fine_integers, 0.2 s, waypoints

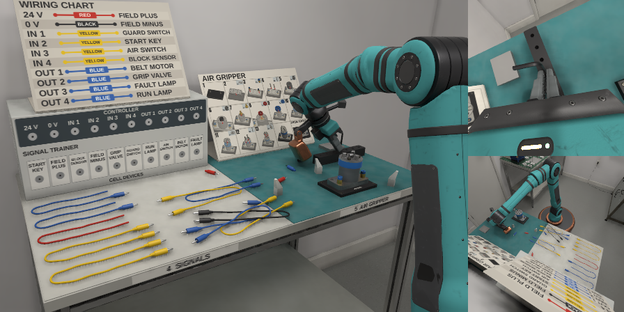R 801 -80 46, 11 -61 -78, -98 -18 0, 5. Base. Camera -397 497 485, 92 -17 -35, -17 -98 2
80051,-8044,4622,20149,-16853,7016,458,0,0,0

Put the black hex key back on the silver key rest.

80050,-8067,5730,20132,-16945,6963,34,-3,37,0
